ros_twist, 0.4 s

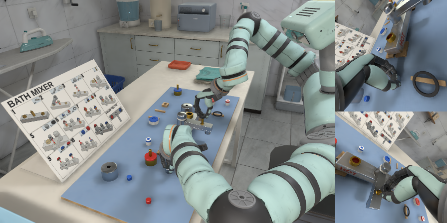R 467 -3 127, 1 0 -100, 93 -38 0, 17, tips 13 24 104, 20 55 105, 5 54 105. L 516 206 33, 0 0 -100, -74 67 0, 17, tips 13 -24 105, 20 -53 105, 6 -54 106. Base. Camera 264 759 587, 36 -79 -50, -92 -40 -3

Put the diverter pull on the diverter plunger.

right_twist: {linear: {x: 0.000, y: 0.000, z: 0.000}, angular: {x: 0.00, y: 0.00, z: 0.00}}
right_gripper: {position: 0.003}
right_thumb: {thumb_x: 0.003, thumb_y: 0.000, thumb_z: 0.002}
right_index: {index_x: 0.000, index_y: 0.000, index_z: 0.000}
right_middle: {middle_x: 0.000, middle_y: 0.000, middle_z: 0.000}
left_twist: {linear: {x: 0.000, y: 0.000, z: 0.000}, angular: {x: 0.00, y: 0.00, z: 0.00}}
left_gripper: {position: 0.000}
left_thumb: {thumb_x: 0.002, thumb_y: -0.028, thumb_z: -0.009}
left_index: {index_x: -0.002, index_y: 0.006, index_z: -0.004}
left_middle: {middle_x: -0.002, middle_y: 0.019, middle_z: -0.007}
cmd_vel: {linear: {x: 0.000, y: 0.000}, angular: {z: 0.000}}
